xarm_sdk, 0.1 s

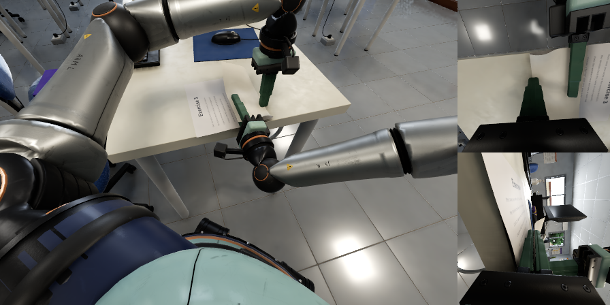R 444 209 760, 70 71 0, 16 -15 98, 2. L 485 144 753, 2 1 -100, -70 71 0, 0. Camera 101 35 1084, 49 27 -83, 49 -87 0
right.set_servo_cartesian([444.2, 208.7, 759.7, 90.1, -12.5, 135.6])
right.set_gripper_position(18)
left.set_servo_cartesian([485.4, 143.6, 753.1, -179.8, 1.2, -135.3])
left.set_gripper_position(0)

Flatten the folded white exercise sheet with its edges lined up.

right.set_servo_cartesian([444.0, 209.4, 759.4, 90.2, -12.5, 135.5])
right.set_gripper_position(0)
left.set_servo_cartesian([484.2, 141.6, 756.1, -180.1, 1.0, -135.5])
left.set_gripper_position(2)
